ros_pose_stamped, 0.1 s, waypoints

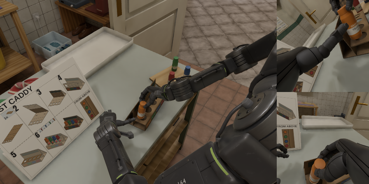R 467 -10 145, 30 44 -85, 83 -57 0, 19, tips 12 22 104, 20 54 105, 6 54 105, -9 36 47, -18 35 43. L 525 125 80, 17 -18 -97, -67 70 -24, 38, tips 98 -39 41, 22 -87 105, 4 -93 105, -11 -94 101, -28 -77 91. Base. Camera 128 490 838, 41 -56 -72, -80 -60 1
right_pose: {position: {x: 0.4667, y: -0.0102, z: 0.1447}, orientation: {x: -0.850, y: -0.448, z: -0.247, w: 0.129}}
right_gripper: {position: 0.0192}
right_thumb: {thumb_x: 0.0118, thumb_y: 0.0221, thumb_z: 0.1042}
right_index: {index_x: 0.0201, index_y: 0.0539, index_z: 0.1053}
right_middle: {middle_x: 0.0058, middle_y: 0.0538, middle_z: 0.1050}
right_ring: {ring_x: -0.0087, ring_y: 0.0361, ring_z: 0.0467}
right_little: {little_x: -0.0185, little_y: 0.0353, little_z: 0.0427}
left_pose: {position: {x: 0.5250, y: 0.1247, z: 0.0799}, orientation: {x: -0.368, y: 0.922, z: -0.114, w: 0.045}}
left_gripper: {position: 0.0381}
left_thumb: {thumb_x: 0.0984, thumb_y: -0.0389, thumb_z: 0.0409}
left_index: {index_x: 0.0217, index_y: -0.0865, index_z: 0.1052}
left_middle: {middle_x: 0.0036, middle_y: -0.0928, middle_z: 0.1048}
left_ring: {ring_x: -0.0107, ring_y: -0.0938, ring_z: 0.1008}
left_little: {little_x: -0.0276, little_y: -0.0773, little_z: 0.0908}
base: {forward: 0.0000, left: 0.0000, turn_left: 0.000}

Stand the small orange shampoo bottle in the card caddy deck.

right_pose: {position: {x: 0.4667, y: -0.0103, z: 0.1431}, orientation: {x: -0.857, y: -0.453, z: -0.219, w: 0.113}}
right_gripper: {position: 0.0053}
right_thumb: {thumb_x: 0.0158, thumb_y: 0.0451, thumb_z: 0.0962}
right_index: {index_x: 0.0178, index_y: 0.0424, index_z: 0.1012}
right_middle: {middle_x: 0.0043, middle_y: 0.0425, middle_z: 0.1000}
right_ring: {ring_x: -0.0090, ring_y: 0.0354, ring_z: 0.0473}
right_little: {little_x: -0.0179, little_y: 0.0345, little_z: 0.0434}
left_pose: {position: {x: 0.5249, y: 0.1243, z: 0.0800}, orientation: {x: -0.364, y: 0.923, z: -0.114, w: 0.045}}
left_gripper: {position: 0.0380}
left_thumb: {thumb_x: 0.0984, thumb_y: -0.0388, thumb_z: 0.0409}
left_index: {index_x: 0.0223, index_y: -0.0874, index_z: 0.1046}
left_middle: {middle_x: 0.0036, middle_y: -0.0927, middle_z: 0.1051}
left_ring: {ring_x: -0.0104, ring_y: -0.0944, ring_z: 0.1010}
left_little: {little_x: -0.0279, little_y: -0.0778, little_z: 0.0908}
base: {forward: -0.0001, left: 0.0001, turn_left: 0.000}
